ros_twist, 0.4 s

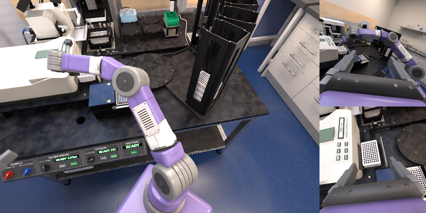R 678 -342 250, 48 -48 -73, -71 -71 0, 93. L 420 49 423, 3 -100 -7, -100 -3 8, 94. Camera 9 -59 810, 31 -46 -83, -83 -56 0

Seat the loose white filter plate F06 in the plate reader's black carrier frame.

right_twist: {linear: {x: -0.028, y: 0.019, z: 0.020}, angular: {x: 0.00, y: 0.00, z: 0.00}}
right_gripper: {position: 0.093}
left_twist: {linear: {x: 0.000, y: 0.000, z: 0.000}, angular: {x: 0.00, y: 0.00, z: 0.00}}
left_gripper: {position: 0.094}
